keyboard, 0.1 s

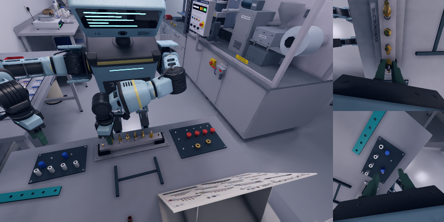R -472 506 413, 0 100 0, -89 1 46, 52. L -226 583 483, 0 100 0, 5 0 -100, 17. Base. Camera 657, 4 63 77, 100 -6 0

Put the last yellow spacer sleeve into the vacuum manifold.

L> f3 x17
